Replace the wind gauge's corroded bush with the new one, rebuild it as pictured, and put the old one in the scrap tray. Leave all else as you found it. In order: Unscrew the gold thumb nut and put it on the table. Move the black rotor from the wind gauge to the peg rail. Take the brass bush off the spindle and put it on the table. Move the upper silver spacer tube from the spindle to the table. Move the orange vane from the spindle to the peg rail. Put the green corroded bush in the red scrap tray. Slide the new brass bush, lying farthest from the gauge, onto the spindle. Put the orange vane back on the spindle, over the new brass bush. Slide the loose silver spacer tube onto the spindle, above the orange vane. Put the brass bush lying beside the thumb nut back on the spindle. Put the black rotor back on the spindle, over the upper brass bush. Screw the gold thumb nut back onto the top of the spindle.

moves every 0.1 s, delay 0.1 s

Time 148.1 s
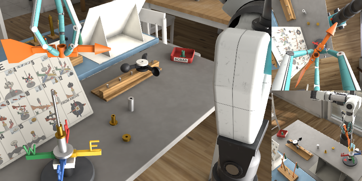C534 R453585421500600501507501400018t500481699i512508698m489507698e514523484

R491524461t501515495m501492498e481512476
R494519475e487510485
R497514487500499501500
R499509494
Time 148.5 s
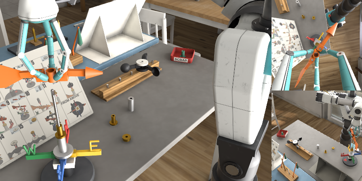C534 R448594405501600500509500400018t500481699i512508698m488506698e508526474

hold
hold
hold
hold
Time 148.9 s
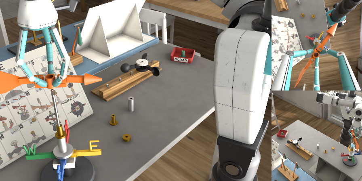C534 R448597403500600500510500401018t500481699i512507698m488506698e507527474

hold
hold
hold
R501500499
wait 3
R501511498
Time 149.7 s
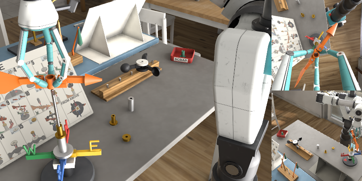C534 R448597403500600500510500401018t500481699i512507698m488506698e507527474

R501525498
R501540498
R500548498e492522506
R500553498e491523504
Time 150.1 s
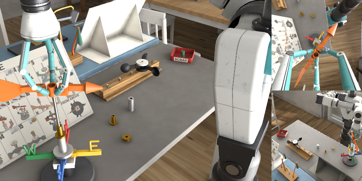C534 R448603403500600500510500401018t500481699i512507698m488506698e506530475

R501554498
R501549498
R501540498
R501528496505500501500
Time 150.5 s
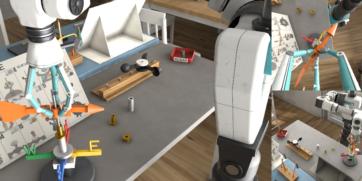C534 R448621403500600500510500400018t500481699i512507698m488506698e503537476

R501518493509500501500
R501511493509500501500
R500506495
R500503499
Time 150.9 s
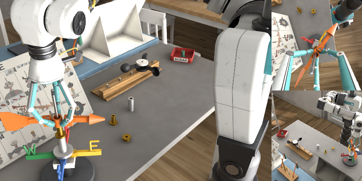C534 R448627402500600506510506401018t500481699i512507698m488506698e501539472

R500501501
R501500502
R501500502
R501500503498500500500
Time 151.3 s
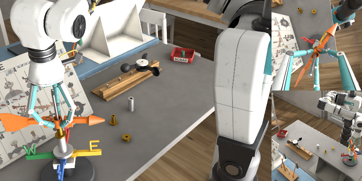C534 R448628403499600508510509401018t500481699i512508698m488506698e500539471

R500500503496500500500
R500500503493500500500
R500500503493500499500
R500500501494500499500
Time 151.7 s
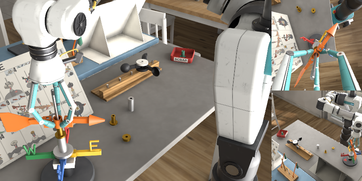C534 R448628403499600504510504401018t500481699i512508698m488507698e501540474

hold
Re501500502
Rt501515495m501493499
R501499498
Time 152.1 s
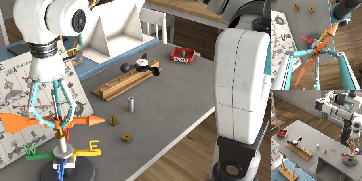C534 R448628403500600500510500401018t500481699i512508698m488507698e501542477

hold
hold
R501508499
R501516499
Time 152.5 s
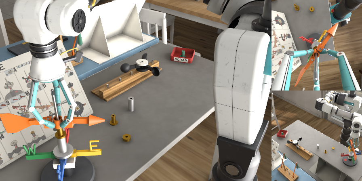C534 R448628403500600500510500400018t500481699i512508698m488507698e502541476

R501520499
R501518499
hold
hold
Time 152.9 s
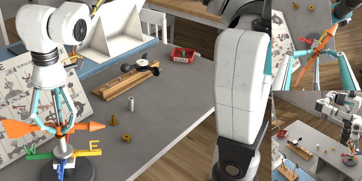C534 R448634403500600500510500401018t500481699i512508698m488507698e501544477

R500501499
R500500499
hold
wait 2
Rt500508498i496493498m501497500
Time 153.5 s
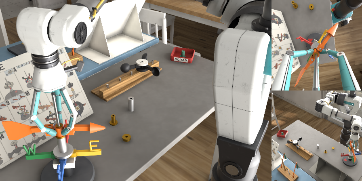C534 R448635403500600500510500401018t500481699i512508698m488507698e500545477

Rt500501500i500500501m500500501
Rt500499500i501500500m499500500
Rt500498500i502500500m498500500
Ri502500499m497501499
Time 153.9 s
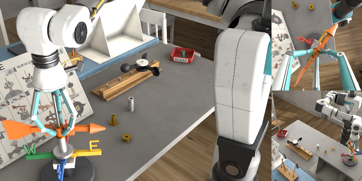C534 R448635403500600500510500401021t500479699i512509699m488507698e500545477

Rt500498500i503501500m497501500
Rt500492500i512505501m489506501
Rt500490500i515507501m488507501
Rt500493500i511505501m490506501
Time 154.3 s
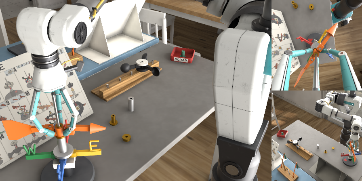C534 R448635403500600500510500401036t500473699i520512699m480511699e500545477

hold
hold
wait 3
R501486499
R501471499e505485500
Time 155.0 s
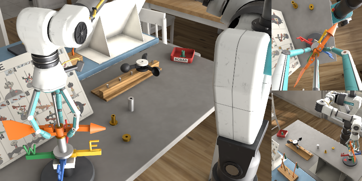C534 R448635403500600500510500401050t500469699i527516699m473515699e500545477

R500448499e508474498
R500431499e511466496
R500417498e513462494
R501412499e514462493
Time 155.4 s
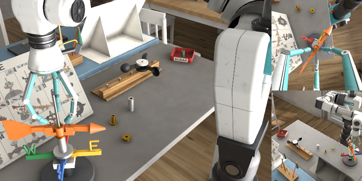C534 R448620403500600500510500400050t500469699i527516699m473515699e503538476

R504418503e515466496
R508430510
R516453524t500504499i494496499m506497499
R524476540t500501500i499499500m501500500
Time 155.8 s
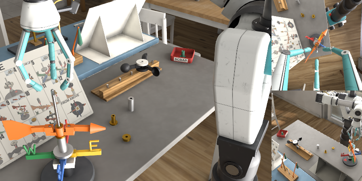C534 R449596405500600500510500401049t500469699i527516699m473515699e507527475

R532502554t500503500i496497499m504497499e531503554
R537521564t500498501i501501501m498501501e537510563
R539536567t500500501i501501501e541517566
R540545567e543524565
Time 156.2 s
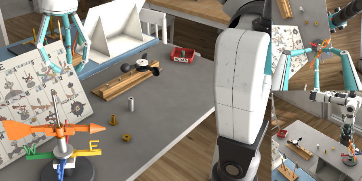C534 R456595419500600500510500401042t500471699i524513699m477513699e516526489

R540551566t500501500e544529561
R538553564t500501500i499500500m501500500
R537555562
R537557561
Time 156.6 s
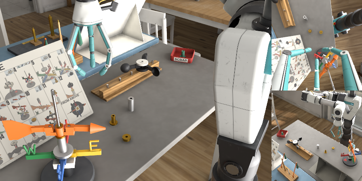C534 R469611442500600499510499400045t500471700i525515700m475515700e529534509

R536558560e551537544
R536559559
R535560558
R535562557
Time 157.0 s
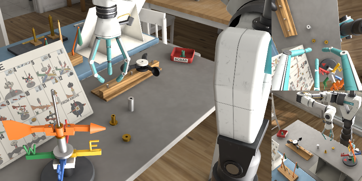C534 R480629461500600499510499401044t500471700i525515700m476515700e544545523

R534563556
R532561553e554537522
R528555544e544532515
R522546534e534524510
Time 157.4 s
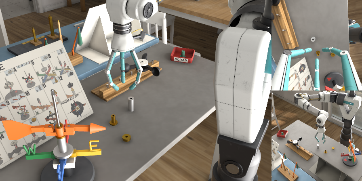C534 R489648479500600499510499400044t500471700i525515700m476515700e560558532

R515534522
R509525512
R504516506
R502511502
